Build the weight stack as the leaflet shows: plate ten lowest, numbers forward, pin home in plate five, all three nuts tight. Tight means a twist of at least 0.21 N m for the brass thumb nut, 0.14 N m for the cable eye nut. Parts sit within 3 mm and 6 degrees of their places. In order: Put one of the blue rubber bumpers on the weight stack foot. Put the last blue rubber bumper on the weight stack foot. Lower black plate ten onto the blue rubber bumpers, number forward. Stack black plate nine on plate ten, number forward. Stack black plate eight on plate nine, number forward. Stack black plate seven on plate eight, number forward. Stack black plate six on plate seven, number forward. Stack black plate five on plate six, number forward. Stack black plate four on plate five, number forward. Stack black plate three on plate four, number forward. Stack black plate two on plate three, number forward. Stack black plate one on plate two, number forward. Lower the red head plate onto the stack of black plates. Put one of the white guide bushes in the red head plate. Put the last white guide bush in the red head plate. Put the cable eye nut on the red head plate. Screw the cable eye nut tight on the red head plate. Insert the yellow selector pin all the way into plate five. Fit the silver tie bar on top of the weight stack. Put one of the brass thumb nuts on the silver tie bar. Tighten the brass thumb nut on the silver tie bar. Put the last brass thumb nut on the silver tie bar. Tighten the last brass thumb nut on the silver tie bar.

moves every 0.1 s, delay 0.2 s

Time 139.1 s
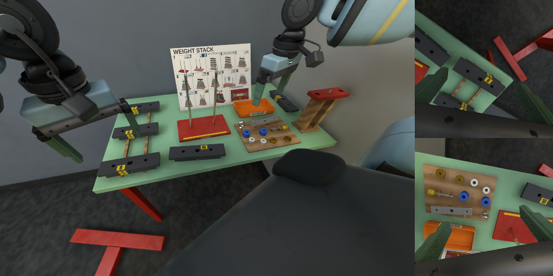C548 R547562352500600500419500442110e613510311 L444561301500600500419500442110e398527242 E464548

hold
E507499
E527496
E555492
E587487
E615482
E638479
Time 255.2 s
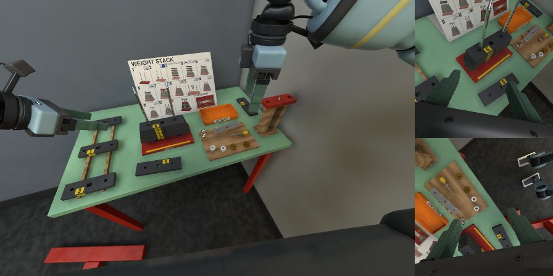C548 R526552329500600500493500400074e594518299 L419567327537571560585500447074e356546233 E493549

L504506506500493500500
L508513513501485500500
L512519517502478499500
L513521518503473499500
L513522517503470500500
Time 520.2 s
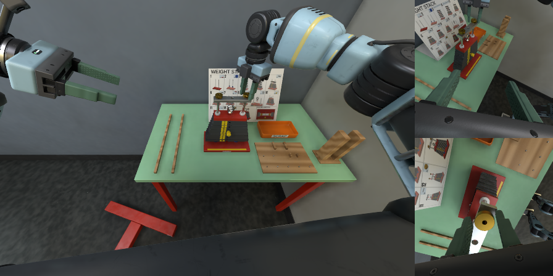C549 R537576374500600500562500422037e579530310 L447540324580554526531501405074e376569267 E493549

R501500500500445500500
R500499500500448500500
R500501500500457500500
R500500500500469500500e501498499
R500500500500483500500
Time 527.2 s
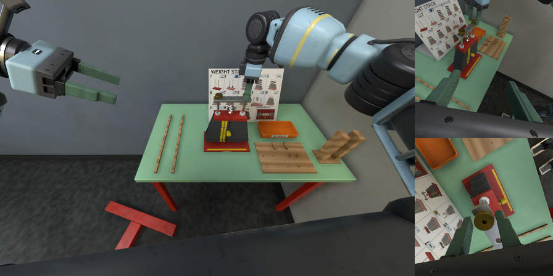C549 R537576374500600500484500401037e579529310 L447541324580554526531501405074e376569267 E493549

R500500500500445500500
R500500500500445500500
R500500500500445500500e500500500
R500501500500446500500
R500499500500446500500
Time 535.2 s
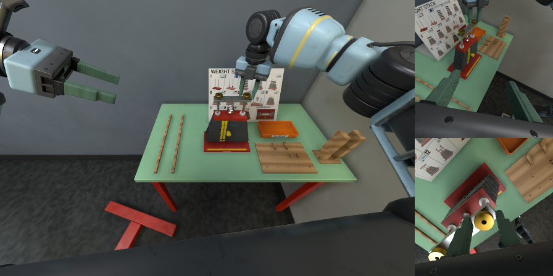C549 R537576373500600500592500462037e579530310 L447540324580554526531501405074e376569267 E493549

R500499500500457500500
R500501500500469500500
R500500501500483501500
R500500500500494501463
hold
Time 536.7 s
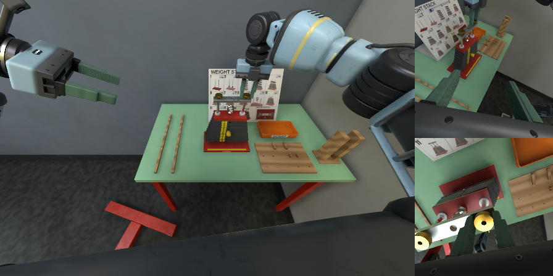C549 R537577374500600500597500477028e579531310 L447541324580554526531501405074e376569267 E493549

R499501500500554500500
R499501500500554500500e498497501
R499501500500554500500
R499501501500554500500
R499501501500554500500e499497499
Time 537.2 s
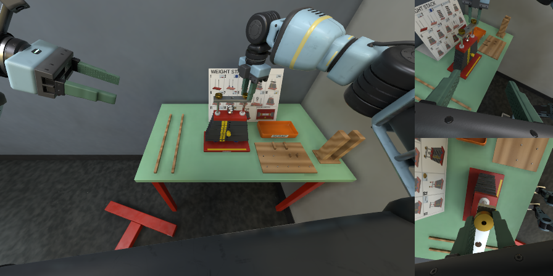C549 R537577374500600500532500405028e579530310 L447540324580554526531501405074e376569267 E493549

R499501501500554500500
R499501501500554500500
R499501501500554500500
R499501501500554500500e499497499
R499501501500554500500
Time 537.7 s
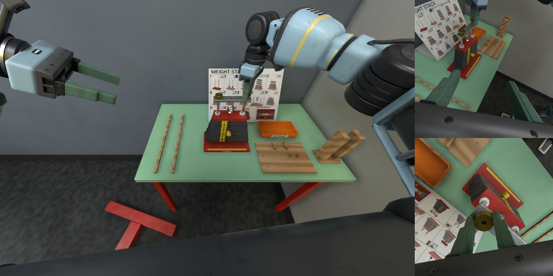C548 R537577374501600500436500423028e579529310 L447540324580554526531501405074e376569267 E493549

R499501501500554500500
R499501501501554500500
R499501501501554500500e501496499
R499501501500554500500
R499501500500555501500
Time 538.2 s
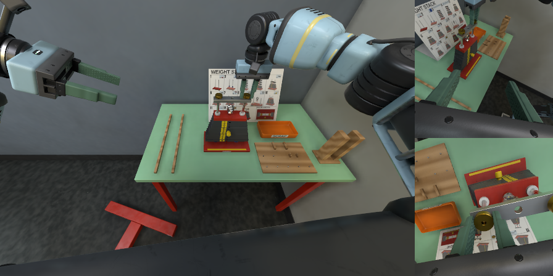C548 R537577374501600500401501513028e579529310 L447541324580554526531501405074e376569267 E493549

R499500500500555500500e501498498
R499500500500554500500
R499500500500555500500
R499500500500553500500e500497499
R500500500500543500500
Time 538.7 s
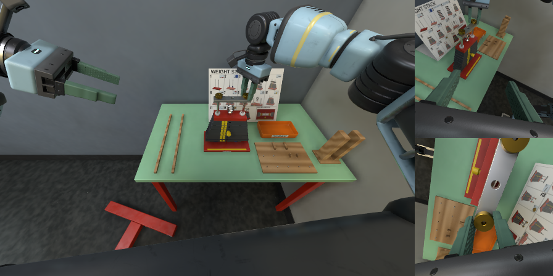C549 R537577373500600500458500591029e579527309 L447540324580554526531501405074e376569267 E493549

R501500500500532500500
R501500500500518500500
hold
hold
R500500500500510500500
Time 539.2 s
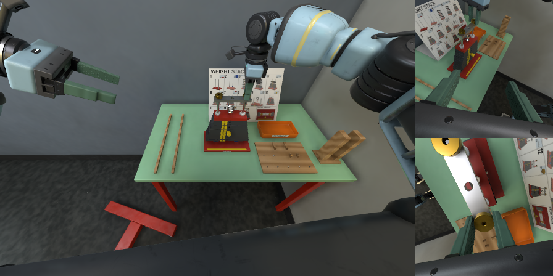C549 R537577373500600500516500599029e579526309 L447540324580554526531501405074e376569267 E493549

R500500500500518500500
R500500500500515500500e498495500
hold
hold
hold
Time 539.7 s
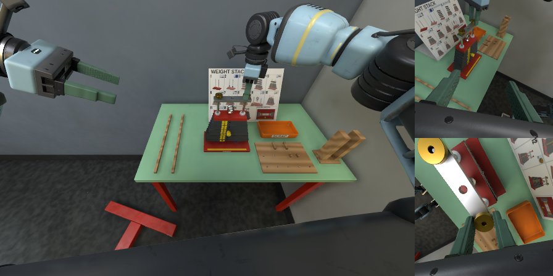C549 R537577374500600500532500595029e579526309 L447540324580554526531501405074e376569267 E493549

R500500500500501500514
R500500500500501500512
hold
hold
hold
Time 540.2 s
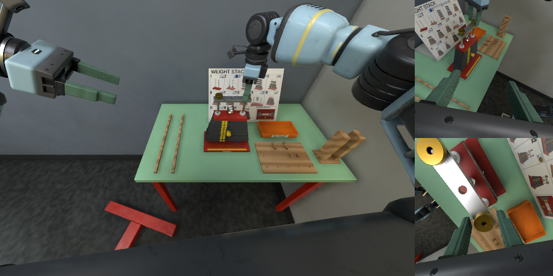C549 R537577374500600500533500594041e579525309 L447540324580554526531501405074e376569267 E493549

hold
R500488500
R500474500
R499461500
R499456499
R499461499
R500472499
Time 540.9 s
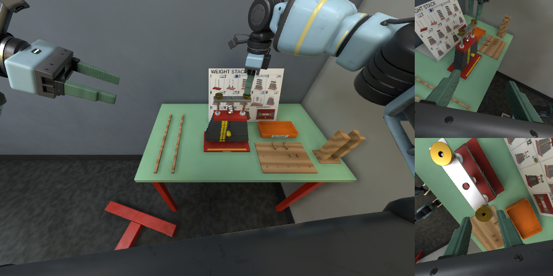C549 R536567374500600500533500594041e577521308 L447540324580554526531501405074e376569267 E493549

R501486500
hold
hold
hold
R499500500
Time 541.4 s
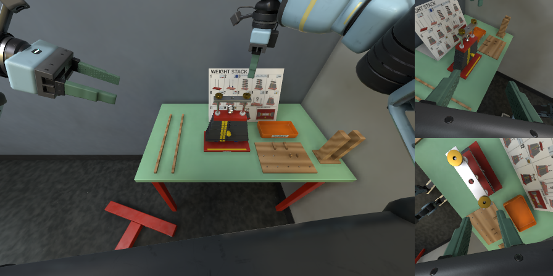C549 R536554373500600500533500594041e573516307 L447540324580554526531501405074e376569267 E493549

hold
R500500500
hold
hold
hold
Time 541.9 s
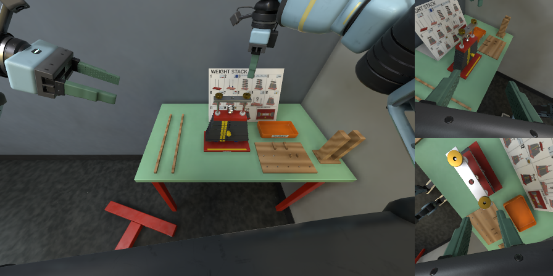C549 R536554373500600500533500594041e573516307 L447540324580554526531501405074e376569267 E493549

hold
hold
hold
hold
hold
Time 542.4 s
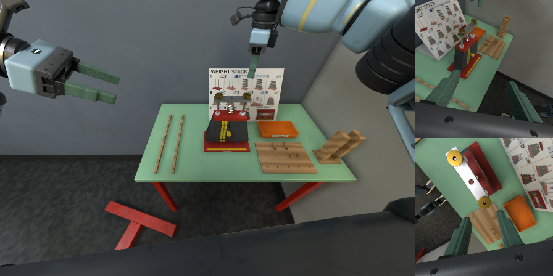C549 R536554373500600500533500594041e573516307 L447540324580554526531501405074e376569267 E493549

done
